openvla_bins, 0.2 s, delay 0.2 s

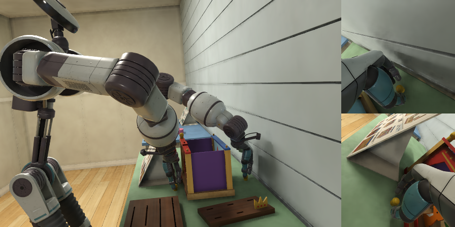R 17 317 1246, 19 98 9, 20 -13 97, 36, tips 21 30 153, 30 86 154, 5 87 155. L 361 279 1295, 2 100 2, -46 3 -89, 36, tips 22 -30 154, 30 -86 154, 6 -86 154. Base. Camera 1252, -9 -99 -11

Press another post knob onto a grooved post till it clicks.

128 131 128 127 130 131 78 128 128 128 128 128 128 128 128 128 127 132 129 129 128 127 78 128 128 128 128 128 128 128 128 128 128 128 128
